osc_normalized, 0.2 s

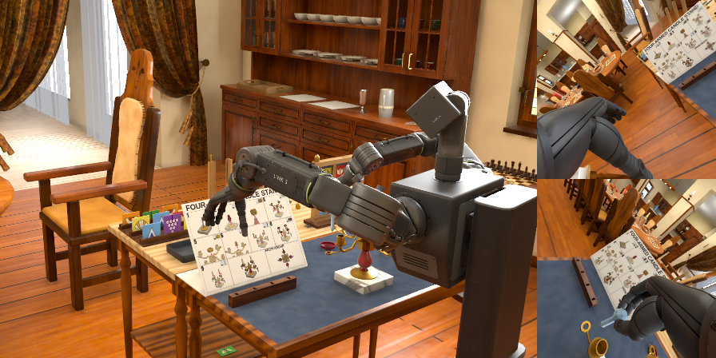R 473 -95 285, 0 -1 -100, 94 34 -1, 14, tips 13 26 104, 20 53 105, 6 52 105, -8 35 47, -18 35 43. L 342 455 404, 0 0 -100, -100 0 0, 81, tips 13 10 103, 18 -89 104, 3 -90 105, -11 -90 102, -24 -88 86. Base. Camera -657 1361 918, 67 -69 -28, -71 -70 3

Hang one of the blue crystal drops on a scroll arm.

[-0.006, 0.026, -0.173, 0.002, 0.000, 0.032, 0.99, 0.000, 0.000, 0.000, 0.000, 0.000, 0.000, 0.000, 0.000, 0.000, 0.000, 0.000, 0.000, 0.000, 0.000, 0.000, 0.000, 0.000, 0.000, 0.000, 0.000, 0.000, -1.00, 0.000, 0.000, 0.000, 0.000, 0.000, 0.000, 0.000, 0.000, 0.000, 0.000, 0.000, 0.000, 0.000, 0.000, 0.000, 0.000, 0.000, 0.000]
